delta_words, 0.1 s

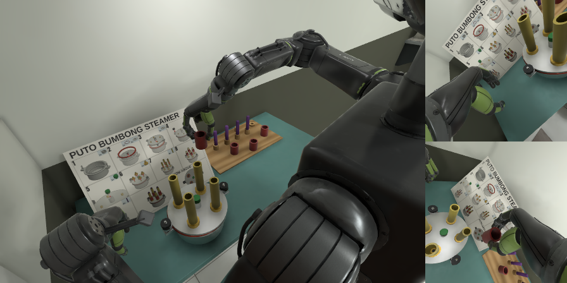R -58 377 511, 0 100 0, -94 0 35, 30, tips 15 24 124, 23 69 125, 6 69 126, -10 42 56, -22 42 51. L -246 498 260, 0 100 0, 35 0 -94, 41, tips 15 -19 124, 23 -75 125, 6 -75 125, -10 -40 66, -22 -39 60. Base. Camera 1470, -4 62 78, 100 6 0

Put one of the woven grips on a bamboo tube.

R left 23 up 3 near 33 ccw 3 close 15t500510498i499495499m500494498r500500500l500500501 L right 0 open 1t500500500i500501500m500500500r500500500l500501500 B500500500
